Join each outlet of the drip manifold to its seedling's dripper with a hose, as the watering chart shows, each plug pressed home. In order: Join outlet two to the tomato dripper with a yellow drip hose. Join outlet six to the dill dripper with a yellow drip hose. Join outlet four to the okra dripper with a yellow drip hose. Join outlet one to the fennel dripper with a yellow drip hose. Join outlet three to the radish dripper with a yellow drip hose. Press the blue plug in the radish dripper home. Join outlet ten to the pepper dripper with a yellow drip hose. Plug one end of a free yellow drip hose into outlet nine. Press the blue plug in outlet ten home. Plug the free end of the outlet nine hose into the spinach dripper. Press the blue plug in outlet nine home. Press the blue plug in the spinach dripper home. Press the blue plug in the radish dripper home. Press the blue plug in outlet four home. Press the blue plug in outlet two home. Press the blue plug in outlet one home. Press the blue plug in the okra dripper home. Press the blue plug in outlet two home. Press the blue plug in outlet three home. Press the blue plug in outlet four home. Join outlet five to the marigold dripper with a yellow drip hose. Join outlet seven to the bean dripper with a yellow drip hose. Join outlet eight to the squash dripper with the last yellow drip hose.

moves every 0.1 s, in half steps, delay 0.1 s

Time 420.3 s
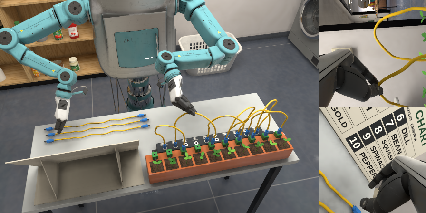C546 R396721432470594484509486401014t515526624i515567625m506544574e343655489 L527679413568560458528532590000t516462625i517448626m506455563e566665487

R569482509494512467500 L502498502505506513500
R565486508494512467500 L502498500505506513500
R563486509492512467500 L502498500505504515500
R561486509492514467500e517524485 L502498500505504513500
R559488511492514467500e519524484 L502498502503504514500
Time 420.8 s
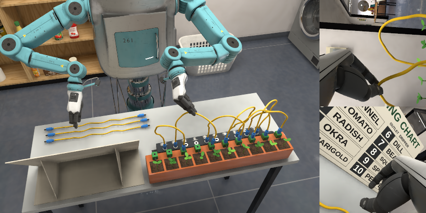C546 R413717434495598479493479403014t515526624i515567625m506544574e347662485 L527679413559569458527532591000t516462625i517448626m506455563e570665489

R557490510492512467500e520528488 L502500502502504512500
R555492510492512467500 L504500499504504509500
R555492510492512467500 L502498498504504509500
R557492510492512467500 L502498500501502508500
R557494512492512467500 L500500500501502504500
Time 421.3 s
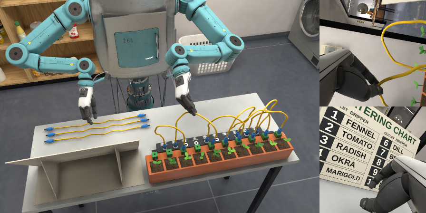C546 R429714436522593470474476406014t515526624i515567625m506544574e353671483 L528679413550576458528532591000t516462625i517448626m506455563e572665491

R559496513492512467500 L500500500500502502500
R561496513492512467500e540548495
R565496512492512467500
R569496511492512467500
R575498510492512467500
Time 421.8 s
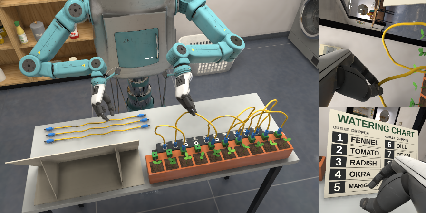C546 R447713439545580460457480412014t515526624i515567625m506544574e365685482 L528679413549576458528532591000t516462625i517448626m506455563e573665491

R581500509492512467500e572556503
R589502510494510469500e580552501
R593502509494508471500e586550504
R591502507493508473500e587544508
R591500505494508477500e589536510
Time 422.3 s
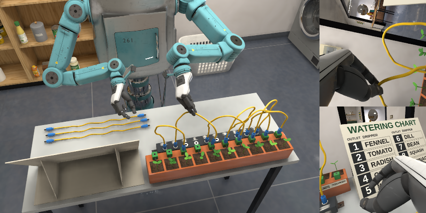C546 R471712441561561450444489418014t515526624i515567625m506544574e387699483 L528679413549576458528532591000t516462625i517448626m506455563e573665491

R592500503496508478500e589528510 L500498500
R594500501496506478500e589520510
R593502499494506481500e589514510
R595502494495504485500e589506508
R596500490498502488500e588498504
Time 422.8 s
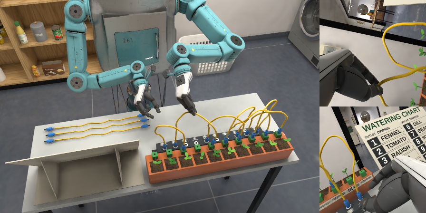C546 R496712440568546442437496423014t515526624i515567625m506544574e412704486 L528679413549576458528532591000t516462625i517448626m506455563e573665491

R588500481499498492500e577490498
R578502473499496496500e565482490
R565504467502494498500e549472470
R553504466502492500500e537462456
R542504466500492500500e526462456
